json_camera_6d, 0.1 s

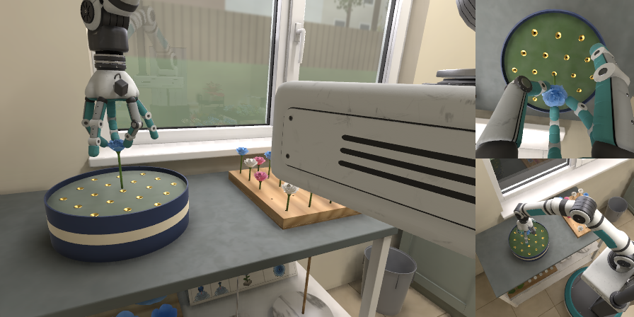R -268 -41 614, -3 96 28, -93 -13 35, 39, tips 0 -26 146, 89 -29 145, 17 22 147, -17 23 146, -89 -29 145. Base. Camera 347, 3 -96 -28
{"arm": {"position": [-0.268, -0.041, 0.614], "rotation": [-0.372, 0.247, -0.895, -0.928, -0.129, 0.350], "gripper": 0.039, "thumb": [0.000, -0.026, 0.146], "index": [0.089, -0.029, 0.145], "middle": [0.017, 0.022, 0.147], "ring": [-0.017, 0.023, 0.146], "little": [-0.089, -0.029, 0.145]}, "base": [0.000, 0.000, 0.000]}

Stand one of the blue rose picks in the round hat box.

{"arm": {"position": [-0.267, -0.039, 0.615], "rotation": [-0.372, 0.247, -0.895, -0.928, -0.129, 0.350], "gripper": 0.024, "thumb": [0.000, -0.019, 0.144], "index": [0.089, -0.029, 0.146], "middle": [0.013, 0.016, 0.144], "ring": [-0.013, 0.019, 0.144], "little": [-0.089, -0.029, 0.145]}, "base": [0.000, 0.000, 0.000]}
